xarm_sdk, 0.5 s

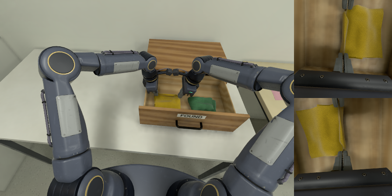R 529 -122 60, 6 23 -97, 100 1 6, 2. L 529 9 61, 7 -23 -97, -100 0 -7, 3. Base. Camera 48 7 637, 61 6 -79, 10 -99 0
right.set_servo_cartesian([529.5, -122.2, 60.1, 176.5, -13.0, 91.4])
right.set_gripper_position(15)
left.set_servo_cartesian([529.1, 8.8, 60.6, -175.9, -13.1, -91.0])
left.set_gripper_position(21)
base.move(0.0, 0.0, 0.0)

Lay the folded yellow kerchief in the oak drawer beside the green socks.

right.set_servo_cartesian([557.1, -121.9, 40.9, 175.1, -12.8, 91.6])
right.set_gripper_position(42)
left.set_servo_cartesian([556.8, 9.2, 41.4, -174.8, -13.0, -91.2])
left.set_gripper_position(0)
base.move(0.0, -0.2, 0.0)
